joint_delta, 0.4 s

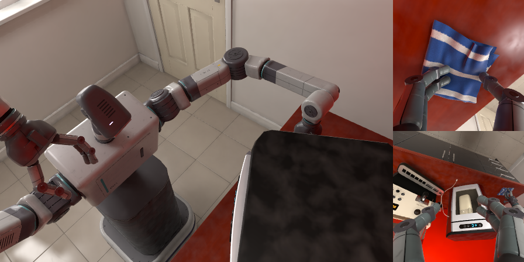R joints 167 46 -64 107 135 -115 -25, 339 -160 1362, 47 17 -87, -34 94 0, 69, tips 0 -44 146, 12 43 146, -12 43 147. L joints 134 72 -111 79 -83 96 -141, 593 501 928, -1 -1 -100, -83 -55 1, 54, tips 0 48 146, 12 -23 146, -12 -23 146. Torso joints 127. Camera 763 -191 1868, -46 42 -78, 75 65 -9

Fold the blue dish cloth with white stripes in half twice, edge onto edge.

R500499500499500500500501t500500500i500500500m500500500 L498500499501500499500502t500501500i500499500m500498501
